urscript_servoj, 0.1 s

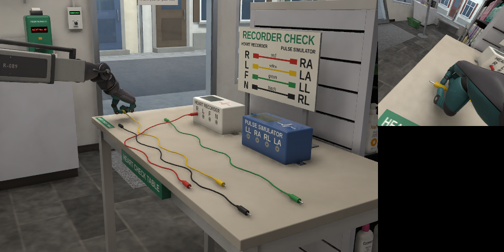R joints -30 80 118 -10 -41 40, 670 362 859, 0 26 -96, 100 0 0, 0, tips 18 36 104, 19 58 104, 7 33 80, -8 30 72, -17 31 63. Torso joints 655. Base. Camera 173 -1234 1270, 43 86 -27, 89 -45 0
servoj([-0.5209, 1.3920, 0.118, -0.1740, -0.7202, 0.7019])
rq_move(255)
set_thumb([0.018, 0.036, 0.104])
set_index([0.019, 0.058, 0.104])
set_middle([0.007, 0.033, 0.080])
set_ring([-0.008, 0.030, 0.072])
set_little([-0.017, 0.031, 0.063])
set_torso([0.655])
set_base([0.000, 0.000, 0.0000])

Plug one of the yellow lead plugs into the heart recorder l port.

servoj([-0.4977, 1.4276, 0.119, -0.1471, -0.7520, 0.6597])
set_thumb([0.018, 0.038, 0.102])
set_index([0.019, 0.055, 0.102])
set_middle([0.007, 0.032, 0.077])
set_ring([-0.008, 0.029, 0.068])
set_little([-0.016, 0.030, 0.061])
set_base([0.000, 0.000, 0.0002])
